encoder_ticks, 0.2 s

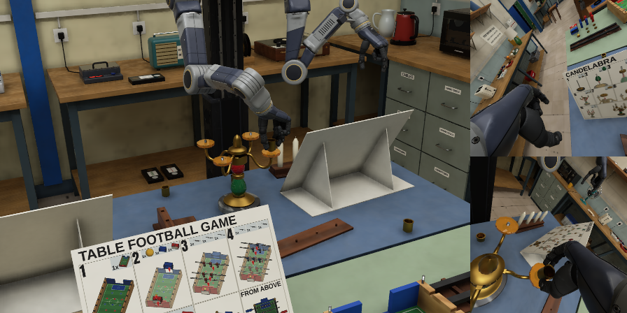R joints 4 40 -12 56 44 -105 -100, 496 -92 236, 0 0 -100, -40 92 0, 28, tips 15 25 125, 23 68 126, 7 68 126, -10 40 66, -21 39 60. L joints -11 12 68 134 8 -106 -27, 302 401 367, 1 0 -100, -88 -47 0, 43, tips 15 -7 124, 15 -87 126, 6 -44 74, -10 -40 66, -21 -39 60. Torso joints 836. Base. Camera 1809 -739 811, -85 34 -39, 38 92 -3
2092,2505,1910,2688,2553,856,907,28,15,25,125,23,68,126,7,68,126,-10,40,66,-21,39,60,1924,2182,2827,3574,2144,841,1735,43,15,-7,124,15,-87,126,6,-44,74,-10,-40,66,-21,-39,60,836,0,0,2048

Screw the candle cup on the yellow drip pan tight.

2091,2505,1910,2688,2553,857,908,18,14,25,125,23,61,126,7,62,126,-10,40,66,-21,39,60,1924,2183,2827,3574,2144,842,1735,43,15,-7,124,15,-87,126,6,-44,74,-10,-40,66,-21,-39,60,836,0,0,2048
